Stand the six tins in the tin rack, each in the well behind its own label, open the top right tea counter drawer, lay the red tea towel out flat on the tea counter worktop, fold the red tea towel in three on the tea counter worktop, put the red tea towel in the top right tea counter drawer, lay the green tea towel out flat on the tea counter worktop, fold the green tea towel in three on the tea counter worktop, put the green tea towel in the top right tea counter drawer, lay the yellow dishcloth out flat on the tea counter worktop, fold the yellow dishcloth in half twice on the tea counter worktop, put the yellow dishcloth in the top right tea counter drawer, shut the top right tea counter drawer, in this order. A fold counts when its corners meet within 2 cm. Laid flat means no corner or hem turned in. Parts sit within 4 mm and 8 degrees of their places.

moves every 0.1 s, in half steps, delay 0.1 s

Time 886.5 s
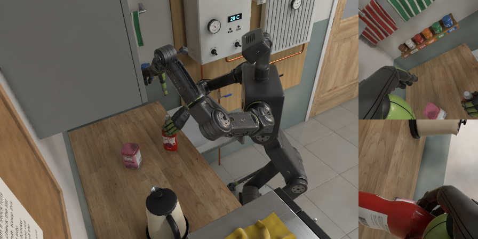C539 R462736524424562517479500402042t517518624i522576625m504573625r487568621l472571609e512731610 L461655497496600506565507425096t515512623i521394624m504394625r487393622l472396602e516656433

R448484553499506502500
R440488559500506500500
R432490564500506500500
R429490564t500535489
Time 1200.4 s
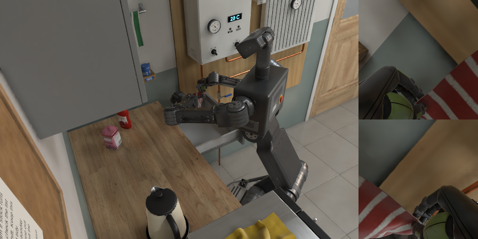C539 R512767649498598519450483585000t516545622i521558625m504557625r487553622l473555609e594754638 L471766626466586539542551425000t517457623i521443626m503445625r487450622l472448610e472711521

R499506497487498494500 L494506494485500493500
R501502498492498497500
L498498496497500498500
hold
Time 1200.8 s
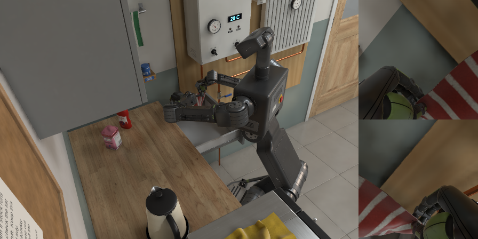C539 R512768649501599513449489585000t516545622i521558625m504557625r487553622l473555609e593754637 L471767626470589533543544421000t517457623i521443626m503445625r487450622l472448610e472708522

hold
hold
hold
hold
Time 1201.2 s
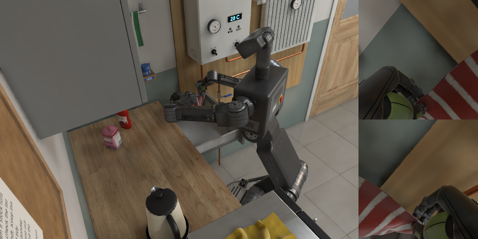C539 R512768649501599513449489585000t516545622i521558625m504557625r487553622l473555609e593754637 L471767626470589533543544421000t517457623i521443626m503445625r487450622l472448610e472708522

hold
R504502486498502499500 L499502483501500498500
R507506474 L502506471501502498500
R508506468 L503508464501504498500e491500473
R508508468 L505510465499504497500
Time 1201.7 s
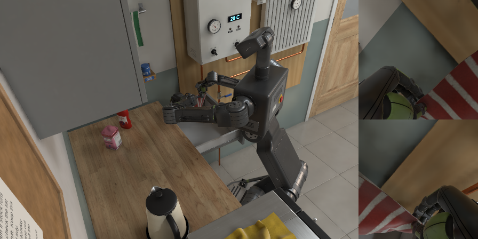C539 R513770645501599512450490586000t516545622i521558625m504557625r487553622l473555609e593755636 L471769622471590534542544421000t517457623i521443626m503445625r487450622l472448610e470709518

R510510469499500502500 L506512468499504497500
R511512471497502501500 L505514470499504497500
R512512472 L506514471
R512514472498500499500 L508514472499500497500
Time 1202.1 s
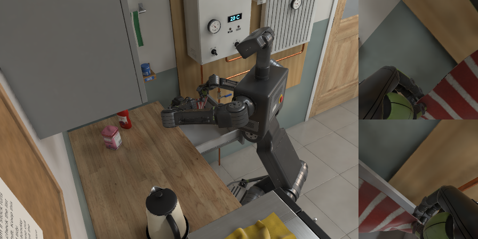C539 R515773639501599510451491586000t516545622i521558625m504557625r487553622l473555609e594758633 L473772616474590534541543419000t517457623i521443626m503445625r487450622l472448610e469710513

R512514472497500501500 L511516471
R514516471496500500500 L512516470498500499500
R514518473497500498500e508506495 L511518471496500500500
R513520475497500498500 L509518475
